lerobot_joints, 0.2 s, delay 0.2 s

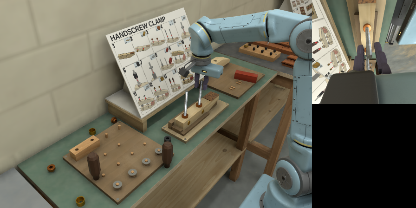R joints 32 9 31 102 -29 84 55, 469 -39 146, 0 0 -100, -98 -18 0, 20. Torso joints 301. Base. Camera 15 723 665, 54 -62 -57, -76 -65 0
{"j1.pos": 32.4, "j2.pos": 8.8, "j3.pos": 30.8, "j4.pos": 101.5, "j5.pos": -29.0, "j6.pos": 84.3, "j7.pos": 55.0, "grip.pos": 28, "t1.pos": 300.6, "forward.pos": 0.0, "left.pos": 0.0, "turn_left.pos": 0.0}

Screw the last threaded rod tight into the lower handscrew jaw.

{"j1.pos": 39.0, "j2.pos": 8.7, "j3.pos": 38.9, "j4.pos": 102.5, "j5.pos": -30.0, "j6.pos": 84.2, "j7.pos": 10.1, "grip.pos": 28, "t1.pos": 300.6, "forward.pos": 0.0, "left.pos": 0.2, "turn_left.pos": 0.0}
